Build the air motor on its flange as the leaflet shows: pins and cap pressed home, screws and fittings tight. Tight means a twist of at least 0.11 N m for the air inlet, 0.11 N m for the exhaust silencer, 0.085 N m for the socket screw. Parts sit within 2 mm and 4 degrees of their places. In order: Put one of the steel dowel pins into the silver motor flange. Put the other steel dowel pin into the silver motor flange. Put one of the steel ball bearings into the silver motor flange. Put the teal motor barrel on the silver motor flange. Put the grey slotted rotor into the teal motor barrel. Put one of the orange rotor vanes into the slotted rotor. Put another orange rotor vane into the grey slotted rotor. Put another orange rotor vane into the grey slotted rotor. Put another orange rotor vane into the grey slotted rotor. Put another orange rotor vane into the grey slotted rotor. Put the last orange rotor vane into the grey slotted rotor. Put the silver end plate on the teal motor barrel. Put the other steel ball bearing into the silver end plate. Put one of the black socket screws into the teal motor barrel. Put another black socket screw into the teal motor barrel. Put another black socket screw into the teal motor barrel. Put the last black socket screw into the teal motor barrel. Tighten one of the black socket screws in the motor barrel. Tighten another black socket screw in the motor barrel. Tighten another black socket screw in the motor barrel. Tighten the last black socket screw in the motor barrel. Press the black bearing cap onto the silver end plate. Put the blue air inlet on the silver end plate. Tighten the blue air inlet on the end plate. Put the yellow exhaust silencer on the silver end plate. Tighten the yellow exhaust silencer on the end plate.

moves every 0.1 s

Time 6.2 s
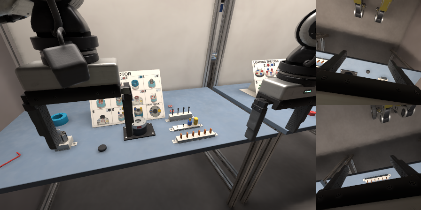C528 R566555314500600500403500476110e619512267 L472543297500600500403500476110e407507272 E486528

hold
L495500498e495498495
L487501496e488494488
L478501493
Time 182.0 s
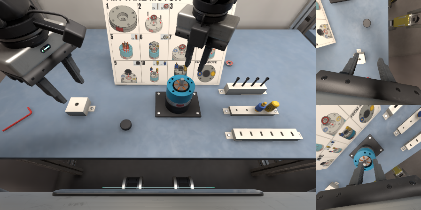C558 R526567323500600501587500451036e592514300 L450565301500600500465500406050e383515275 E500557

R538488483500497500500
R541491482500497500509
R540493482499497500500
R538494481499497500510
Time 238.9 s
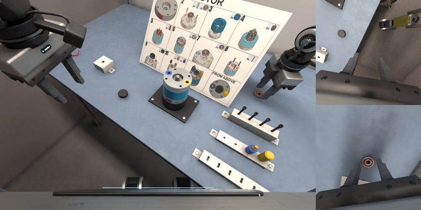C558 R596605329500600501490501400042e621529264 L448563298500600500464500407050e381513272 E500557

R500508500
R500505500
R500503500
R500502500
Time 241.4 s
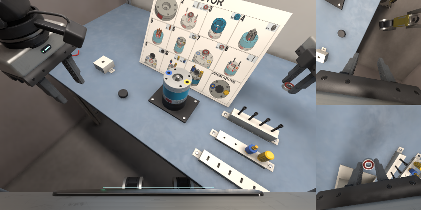C557 R600581318500600501499501400031e629525252 L451563303500600500463500407050e384514278 E500557

R474484472499489500500
R473485471500488500500
R471485471500487501500
R468485475499486501500
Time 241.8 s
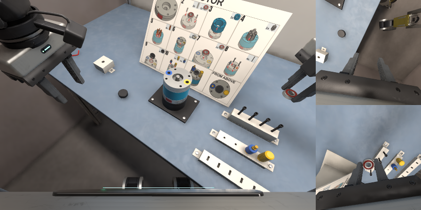C558 R585573302500600501518501402031e627524244 L448563298500600500464500407050e381513272 E500557

R465485481499485500500
R462488490499484500500e494491523
R461492498500483500500
R461494506500482500500
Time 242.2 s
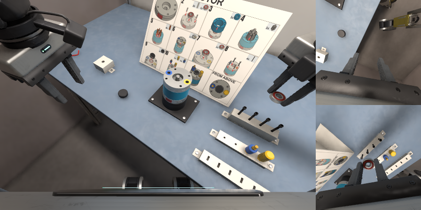C557 R572568301500600501540500408031e628521256 L451563303500600500463500407050e384514278 E500557

R461496512499482501500
R461497516500483501500
R461497518500483500500
R460498518500482500500e472490541
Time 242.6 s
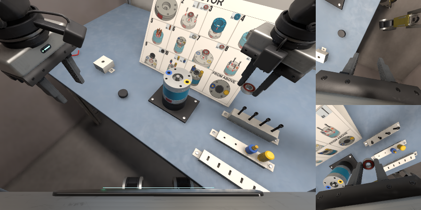C558 R552566303500600500564500423031e616517272 L448563298500600500464500407050e381513272 E500557

R459499519500482501500
R460499519501483501500
R460499519501483501500
R459498519501483500500
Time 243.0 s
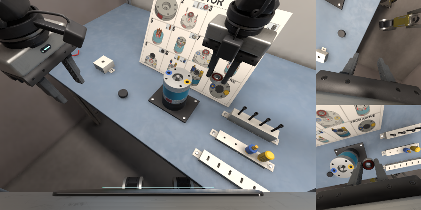C558 R534566312500600500582500443031e602514288 L448563298500600500464500407050e381513272 E500557

R459497519500483500500
R460498518500483500500
R464501516501484501500
R474507512501488501500
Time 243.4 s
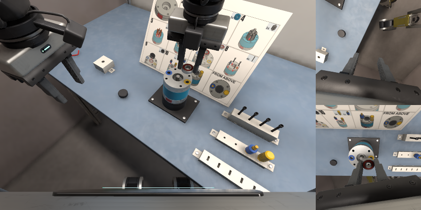C558 R516565319500600500594500466031e585514299 L448563298500600500464500407050e381513272 E500557

R484512508500493500500
R493513504500497500500
R499511502
R501506500
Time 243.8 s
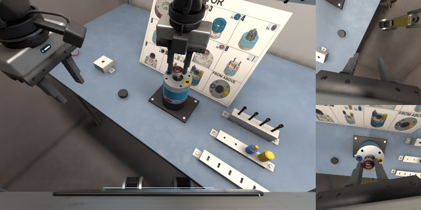C558 R512570322500600500596500473031e581517301 L448563298500600500464500407050e381513272 E500557

hold
hold
R501502500
R502504499
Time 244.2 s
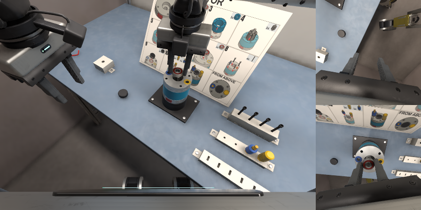C558 R512571322500600500596500473031e581517301 L448563298500600500464500407050e381513272 E500557

R503505499
R502505500
R501503500
hold
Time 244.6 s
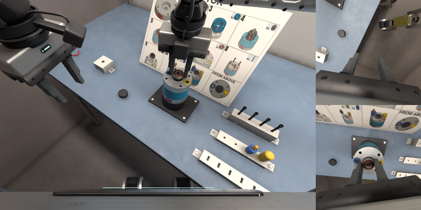C558 R513573321500600500596500473031e582518301 L448563298500600500464500407050e381513272 E500557

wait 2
R501501499
hold
R500502499
hold
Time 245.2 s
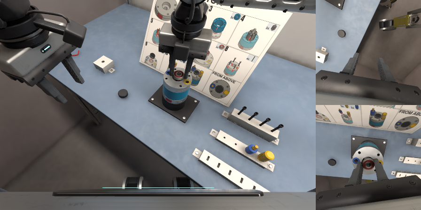C557 R517574326500600500596500471031e586519304 L451563303500600500463500407050e384514278 E500557

R500502500
R500502500
R500503500
R501504499
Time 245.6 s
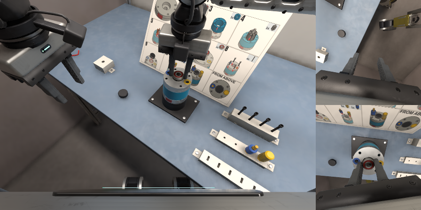C558 R513574321500600500596501473031e582519301 L448563298500600500464500407050e381513272 E500557

hold
R500498500500500500500
hold
hold
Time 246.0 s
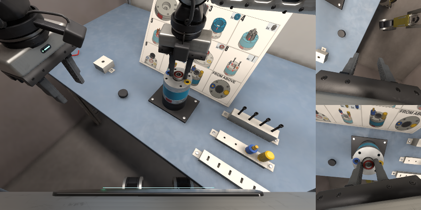C558 R513574321500600500596500473031e582519300 L448563298500600500464500407050e381513272 E500557

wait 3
R501500500
R501501500
R500502500
hold
R500503500
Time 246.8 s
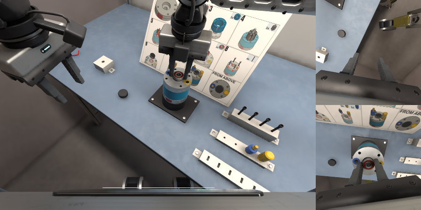C558 R513574321500600500596500473031e582519301 L448563298500600500464500407050e381513272 E500557

R500502500
R500502500
R500502500
R500503500
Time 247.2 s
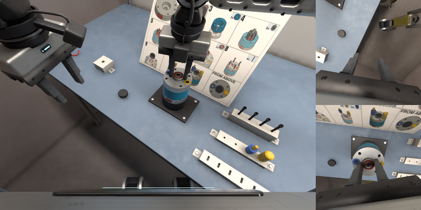C558 R513575321500600500596500473031e582519301 L448563298500600500464500407050e381513272 E500557

hold
hold
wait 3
R500501499500500500514
R500501499500500500508
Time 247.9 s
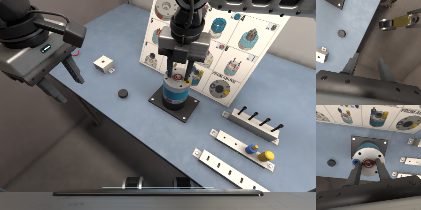C558 R513576321500600500596500473045e582519301 L448563298500600500464500407050e381513272 E500557

R500501500
hold
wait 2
R500499500
R501495500
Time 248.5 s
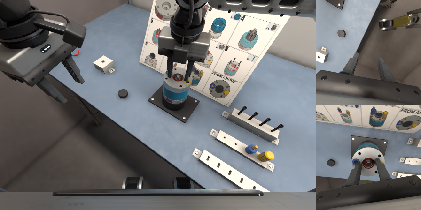C558 R513575321500600500596500473039e582519301 L448563298500600500464500407050e381513272 E500557

R502489500500499500503
R503481499500498500500
R507480497500495500493
R514487494500489500500
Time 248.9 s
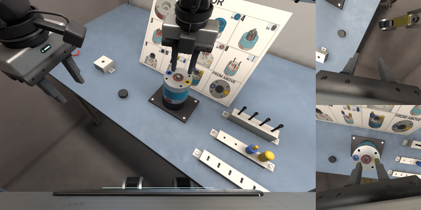C558 R515568320500600500598500479035e584516300 L448563298500600500464500407050e381513272 E500557

R520495491500484500500
R522499491500482500500
R523501491500482500497
R524503491499483500507
